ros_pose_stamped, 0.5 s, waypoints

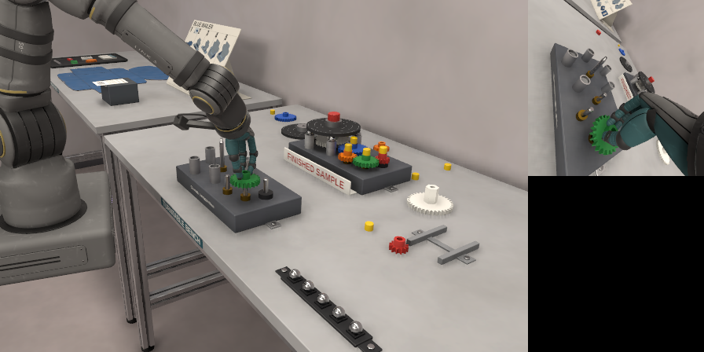R 430 -35 100, 6 0 -100, 64 76 3, 10, tips 13 25 104, 18 46 105, 3 51 106. Base. Camera 205 -860 457, 28 87 -40, 95 -31 0
pose: {position: {x: 0.4301, y: -0.0354, z: 0.1005}, orientation: {x: 0.343, y: 0.939, z: 0.008, w: 0.027}}
gripper: {position: 0.0104}
thumb: {thumb_x: 0.0130, thumb_y: 0.0252, thumb_z: 0.1044}
index: {index_x: 0.0180, index_y: 0.0457, index_z: 0.1048}
middle: {middle_x: 0.0032, middle_y: 0.0506, middle_z: 0.1059}
base: {forward: 0.0000, left: 0.0000, turn_left: 0.000}

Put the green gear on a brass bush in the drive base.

pose: {position: {x: 0.4301, y: -0.0357, z: 0.0936}, orientation: {x: 0.343, y: 0.939, z: 0.008, w: 0.027}}
gripper: {position: 0.0000}
thumb: {thumb_x: 0.0129, thumb_y: 0.0352, thumb_z: 0.1015}
index: {index_x: 0.0172, index_y: 0.0404, index_z: 0.1028}
middle: {middle_x: 0.0039, middle_y: 0.0446, middle_z: 0.1032}
